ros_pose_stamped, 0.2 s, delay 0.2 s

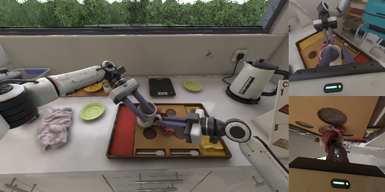R 467 -91 72, 47 80 -38, -86 51 0, 14. L 470 -35 107, -53 -64 -56, -79 62 3, 43. Base. Head -3 39. Camera 156 -5 468, 78 -4 -63, -5 -100 0
right_pose: {position: {x: 0.4667, y: -0.0910, z: 0.0716}, orientation: {x: -0.413, y: 0.720, z: 0.275, w: 0.485}}
right_gripper: {position: 0.0137}
left_pose: {position: {x: 0.4699, y: -0.0355, z: 0.1071}, orientation: {x: 0.392, y: -0.790, z: 0.194, w: 0.430}}
left_gripper: {position: 0.0426}
base: {forward: 0.0000, left: 0.0000, turn_left: 0.000}
head: {pan: -0.053, tilt: 0.680}

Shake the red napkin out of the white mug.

right_pose: {position: {x: 0.4769, y: -0.0949, z: 0.0711}, orientation: {x: -0.455, y: 0.695, z: 0.304, w: 0.467}}
right_gripper: {position: 0.0002}
left_pose: {position: {x: 0.4644, y: -0.0425, z: 0.1111}, orientation: {x: 0.435, y: -0.764, z: 0.219, w: 0.424}}
left_gripper: {position: 0.0422}
base: {forward: -0.0001, left: 0.0001, turn_left: 0.000}
